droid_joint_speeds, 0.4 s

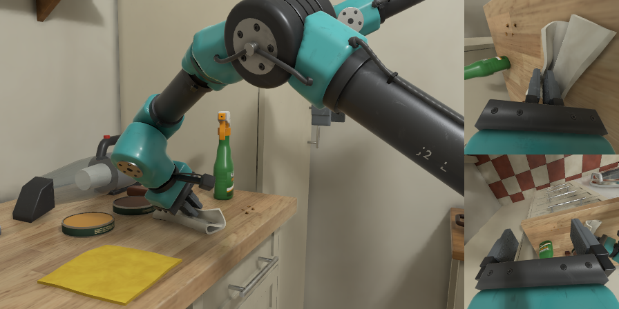R joints -22 10 116 -21 64 33, 472 -202 223, 0 0 -100, 0 100 0, 94. L joints -14 54 71 30 60 -12, 702 -13 35, -12 -70 -70, 13 69 -71, 9. Camera 181 723 301, 49 -86 -17, -87 -50 1

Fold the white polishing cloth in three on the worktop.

[0.00, 0.00, 0.00, 0.00, 0.00, 0.00, 0.00, 0.00, 0.00, 0.01, 0.00, 0.00, 0.00, 0.98]
